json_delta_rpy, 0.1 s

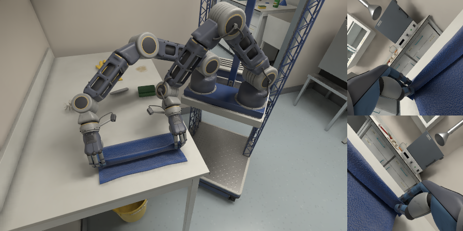R 867 -264 44, 21 22 -95, 66 69 30, 1, tips 13 26 104, 18 40 105, 3 38 105, -10 39 103. L 665 -66 43, 20 22 -96, -66 -69 -30, 0, tips 12 -31 104, 19 -43 106, 1 -42 105, -10 -38 102. Camera 1091 129 616, -67 -33 -67, -46 89 1

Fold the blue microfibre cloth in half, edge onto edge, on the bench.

{"right": {"position": {"x": 0.7, "y": 0.9, "z": -2.1}, "grip": 0.00}, "left": {"position": {"x": 1.4, "y": 0.7, "z": -2.0}}}
